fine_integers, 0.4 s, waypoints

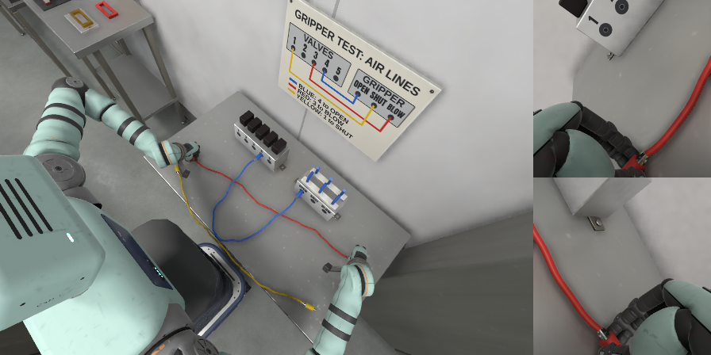R 508 -384 13, 3 -15 -99, 98 21 0, 8, tips 13 27 104, 17 48 105, 5 48 105. L 369 285 14, -3 15 -99, -98 -20 0, 8, tips 12 -26 104, 18 -46 106, 6 -48 105. Base. Camera 199 -226 882, 33 27 -91, 71 -71 5
50815,-38381,1342,18890,23495,-1498,821,1332,2703,10439,1747,4788,10536,514,4780,10491,36891,28528,1370,-23579,19161,1852,834,1244,-2605,10405,1824,-4633,10571,567,-4764,10527,0,0,0

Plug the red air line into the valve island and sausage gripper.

50713,-37214,5073,18075,24101,-1445,0,1777,6157,8655,1626,2595,9420,440,3593,9934,38342,27740,5247,-22633,20202,1801,0,1770,-6013,8648,1570,-2286,9265,408,-3596,9889,0,0,1
